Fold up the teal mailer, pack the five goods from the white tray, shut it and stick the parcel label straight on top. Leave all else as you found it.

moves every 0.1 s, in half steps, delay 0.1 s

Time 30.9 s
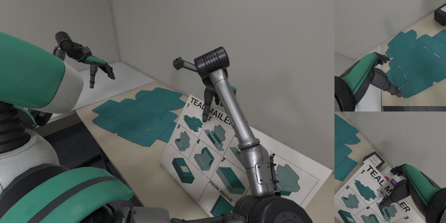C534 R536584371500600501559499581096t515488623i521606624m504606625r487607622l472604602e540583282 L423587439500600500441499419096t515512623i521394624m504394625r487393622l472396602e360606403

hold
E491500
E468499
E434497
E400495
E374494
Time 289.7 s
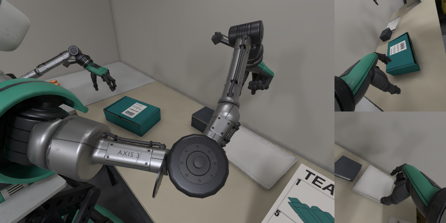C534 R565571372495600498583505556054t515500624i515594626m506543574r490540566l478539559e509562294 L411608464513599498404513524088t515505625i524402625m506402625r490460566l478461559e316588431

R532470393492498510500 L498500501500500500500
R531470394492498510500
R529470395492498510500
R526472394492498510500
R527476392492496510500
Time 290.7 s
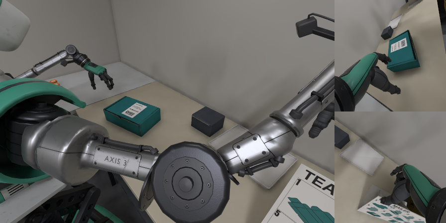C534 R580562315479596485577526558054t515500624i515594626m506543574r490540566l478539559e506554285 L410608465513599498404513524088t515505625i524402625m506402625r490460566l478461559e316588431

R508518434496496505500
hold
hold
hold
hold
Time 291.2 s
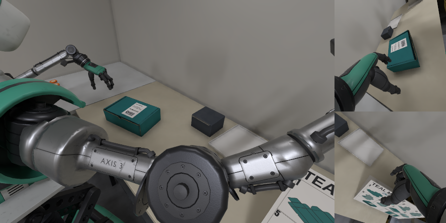C534 R581565303476595482575530559054t515500624i515594626m506543574r490540566l478539559e505553284 L410608465513599498404513524088t515505625i524402625m506402625r490460566l478461559e316588431

hold
R501498497
R498496497 L500498500
hold
hold
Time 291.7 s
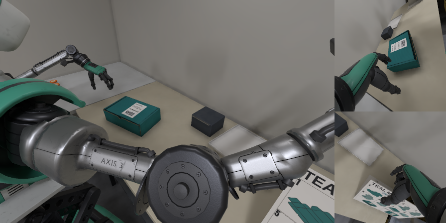C534 R581565303476595482575530559054t515500624i515594626m506543574r490540566l478539559e505553284 L410607465513599498404513524088t515505625i524402625m506402625r490460566l478461559e316587431

hold
Ri500501500m500500501
Rt500498500i501503500m500501509r500499503
Rt500494500i503507500m499506527r500498518l502497509
Rt500490499i505510499m498538546r497519546l500506534
Rt500491499i504508499m497560540r496557551l496535547
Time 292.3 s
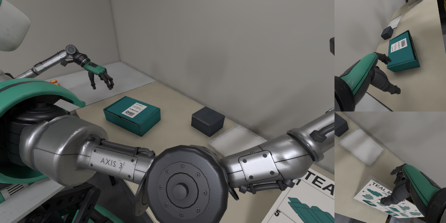C534 R581565303476595482575530559062t515495624i517600626m506546594r490538579l480536566e505553284 L410607465513599498404513524088t515505625i524402625m506402625r490460566l478461559e316587431

Rr497561534l490563532
Rm502528503r500546508l493554510
Rm501510499r501519498l498531494
Rr501508498l501511495
R498508497t500504501i500491501m500495500r500497499l501490504
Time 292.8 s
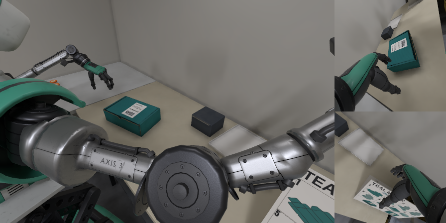C534 R581565303476595482575530559096t515488623i521606624m504605625r487604622l472600605e505553284 L410607465513599498404513524088t515505625i524402625m506402625r490460566l478461559e316587431

R492528491499500498500t500509501i500486501m500488500r500490500l500489505
R485544488t500514501i500485501m500488500r500488500l500489504
R483552487t500513500i501487500m500488500r500488500l500490501
R485554491t500511500i501487500m500488500r500488500l500489500
R489550493t500512500i500488500m500488500r500488500l500490499
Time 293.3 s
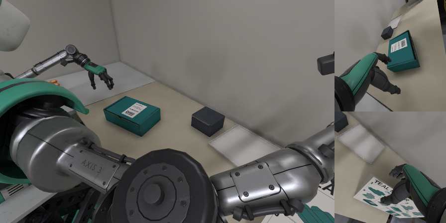C534 R578574301477595481575530559069t515504624i521586625m504590625r487590622l473583610e496546270 L410607465513599498404513524088t515505625i524402625m506402625r490460566l478461559e316587431

R491540494501500502500t500505500i500495500m500495500r500495500l500498499
R494528494t500504500i500495500m500495500r500495500l500496500
R495516496t500503500i500495500m500495500r500495500l500495500
R496508498t500504500m500495500
Rt500505500i500495500m500495500r500495500l500495500
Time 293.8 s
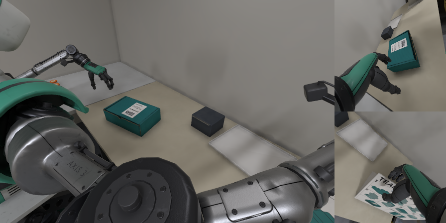C534 R577582300477595481575530559049t515513624i521574625m504578625r487579622l473573609e493544266 L410607465513599498404513524088t515505625i524402625m506402625r490460566l478461559e316587431

Rt500505500i500495500m500495500r500495500l500495500
Rt500505500i500495500m500495500r500495500l500495500
Rt500505500i500495500m500495500r500495500l500495500
Rt500505500i500495500m500495500r500495500l500495500
Rt500505500i500495500m500495500r500495500l500495500
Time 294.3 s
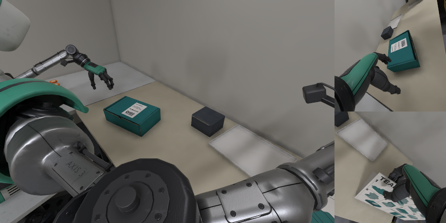C534 R577583300477595481575530559034t515520625i521567625m504571625r488571622l472565609e493544266 L410607465513599498404513524088t515505625i524402625m506402625r490460566l478461559e316587431

Rt500505500i500495500m500495500r500495500l500495500
Rt500505500i500495500m500495500r500495500l500495500
Rt500505500i500495500m500495500r500495500l500495500
Rt500506500i500495500m500495500r500495500l500495500
Rt499506500i500495500m500495500r500495500l501500500
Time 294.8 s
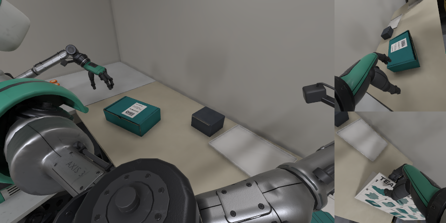C534 R577583300477595481575530559018t516528625i521559626m504563625r488563622l472558609e493544266 L410607465513599498404513524088t515505625i524402625m506402625r490460566l478461559e316587431

Rt499506500i500494500m500495500r500495500l500502500
Rt500506500i500494500m500495500r500495500l500502500
Rt500506500m500495500r500494500
Rt500506500i500498500m500495500r500494500
Rt500506500m500494500r500495500
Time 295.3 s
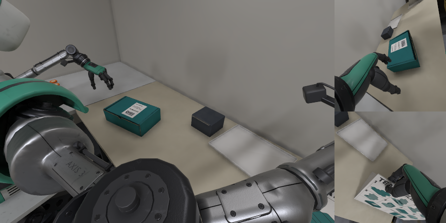C534 R577583300477595481575530559003t515536625i521552626m504555626r487555622l472559609e493544266 L410607465513599498404513524088t515505625i524402625m506402625r490460566l478461559e316587431

Rt501512495i499491496m500498498r500493500l500499500
R498500501t503527487i498482492m500495496r501495498l500498499
R495500508t506539477i497476488m501491494r501492496l500497499
R487498517r502491496
R476498534i497476487r501492496
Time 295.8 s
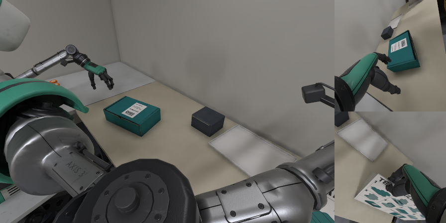C534 R576583301477595481574530560000t515539624i522551626m504552624r487552622l472556609e493544266 L410607465513599498404513524088t515505625i524402625m506402625r490460566l478461559e316587431

R467498546
R459498556r502491496
R452498563502502499500r502492496
R449498569e492500491
R450498571
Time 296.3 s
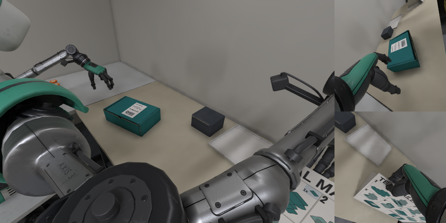C534 R566583314477596482575529559000t515540624i521551626m505552624r487552622l472556608e490542263 L410607465513599498404513524088t515505625i524402625m506402625r490460566l478461559e316587431

R452498570
R455498563
R459498556
R468498543
R478498530
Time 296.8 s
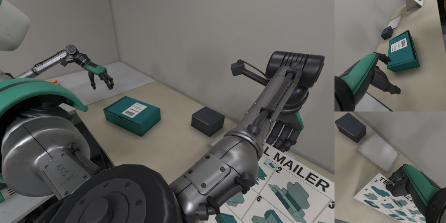C534 R554582331477596482575529559000t515540624i521551626m505552624r487551622l472556608e490543264 L410607465513599498404513524088t515505625i524402625m506402625r490460566l478461559e316587431

R487500517
hold
hold
hold
R494498506
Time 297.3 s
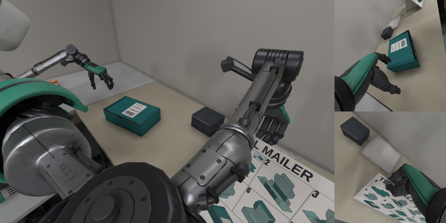C534 R552582334477596482575529559000t515540624i521551626m505552624r487551622l472556608e491543264 L410607465513599498404513524088t515505625i524402625m506402625r490460566l478461559e316587431

R491498515t505537479i498475487m500493496r502491495
R483498529
R477498543
R468498555
R463498565500502500500
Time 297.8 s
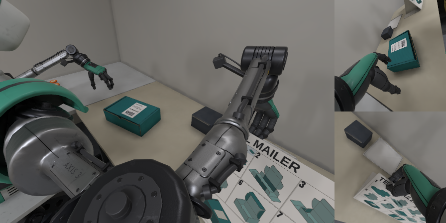C534 R547582343477596482575529560000t515540624i521551626m504552624r488551622l472556608e494544267 L410607465513599498404513524088t515505625i524402625m506402625r490460566l478461559e316587431

R458498573
R457500578
R455500582
R455498582
R456498577
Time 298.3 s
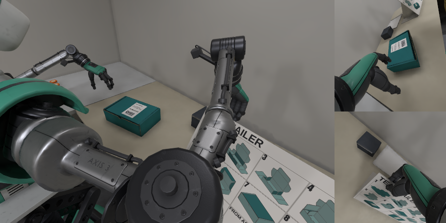C534 R535582363476596483575530559000t515540624i521551626m504552624r488551622l472556608e503552279 L410607465513599498404513524088t515505625i524402625m506402625r490460566l478461559e316587431

R461498569
R466498559499500498500
R471500548t505536479m500494497
R481498533
R489498521
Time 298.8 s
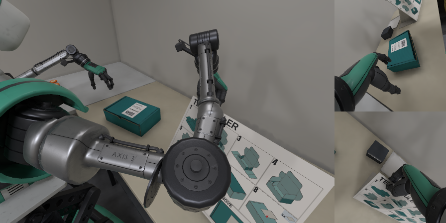C534 R527582377476596483575530559000t515540624i521551626m504552624r488551622l472556608e508561292 L410607465513599498404513524088t515505625i524402625m506402625r490460566l478461559e316587431

R495498510
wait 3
Rt502519492i499486494m501497499r501495498
Rt500499500i500499500m500499500r500499500
R500498500i500501500m500501500r500501500l500501500
Rt500499500i499501500m500502500r500502500l500502500
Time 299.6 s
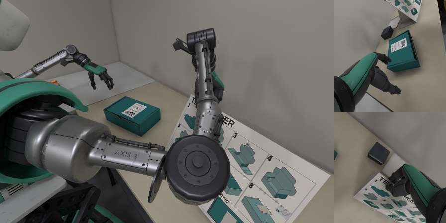C534 R526582378476596483575530559000t516538624i522553626m504553625r488552623l472556608e509562294 L410607465513599498404513524088t515505625i524402625m506402625r490460566l478461559e316587431

Rt500500499i500505500m500503499r500503499l500503500
Rt500500499i500504500m500503500r500503500l500504500
Rt500493500i500514499m500508501r500509499l500509500
Rt500486500i500521497m500513501r500514500l500513501
Rt500482501i500521498m500515501r500517500l500515501
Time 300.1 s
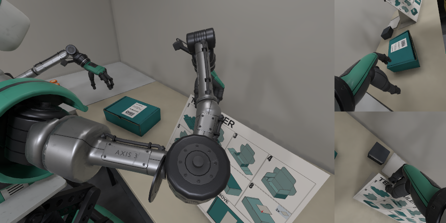C534 R526582379476596482575529559012t515532624i521559627m504559625r488559621l473564609e509562294 L410607465513599498404513524088t515505625i524402625m506402625r490460566l478461559e316587431

R500496500t499500500i500501499m500501500r500502500l500501500
R504482502t500501500i500497501m500502500r500501500l500501500
R509464506t500498500i500500501m500504500r500504500l500504500
R514448510t500489500i500510500m500512500r500512500l500511500
R511438514t500497500i500502500m500503500r500502500l500502500e510492546
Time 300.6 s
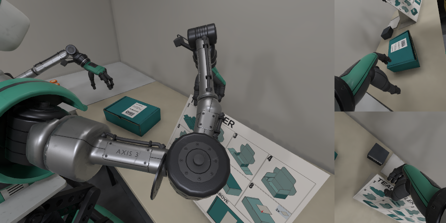C534 R528577379476596483575529559033t515522624i521571626m504571625r488571622l473575610e510562299 L410607465513599498404513524088t515505625i524402625m506402625r490460566l478461559e316587431

R495440522t500496500i500504500m500504500r500504500l500504500e509486549
R474448526502498496500t500492500i500507500m500507500r500507500l500505500e506480536
R451464528506494491500t500486500i500514500m500514500r500514500l500514499e502486515
R439478526510490486500t500483500i500516500m500517500r500517500l500515497
R431488526514486484500t500483500i500516500m500516500r500516500l500514495
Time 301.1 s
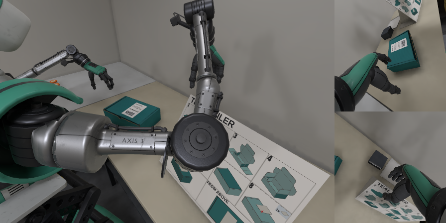C534 R522564386481597485575525562061t515508625i521585626m504585626r488585622l472589609e511559306 L410607465513599498404513524088t515505625i524402625m506402625r490460566l478461559e316587431

R437492523514486484500t500490500l500507497
R459496514510490489500
hold
R500500500501500502500
hold
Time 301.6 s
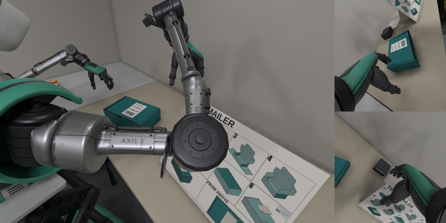C534 R512563390491599492571512569087t515496625i521598626m504598626r488598622l472599605e511559306 L410607465513599498404513524088t515505625i524402625m506402625r490460566l478461559e316588431

R500500500
hold
hold
hold
hold
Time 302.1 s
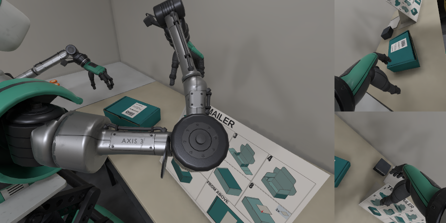C534 R512563390490599492571513569087t515496625i521598626m504598626r488598622l472599605e511559306 L410607465513599498404513524088t515505625i524402625m506402625r490460566l478461559e316588431

hold
hold
hold
hold
hold
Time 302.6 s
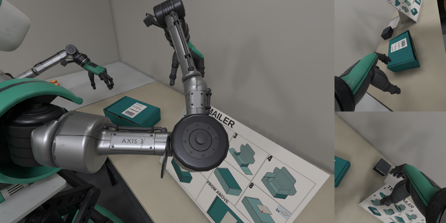C534 R512563390490599492571513569087t515496625i521598626m504598626r488598622l472599605e511559306 L410607465513599498404513524088t515505625i524402625m506402625r490460566l478461559e316588431

done
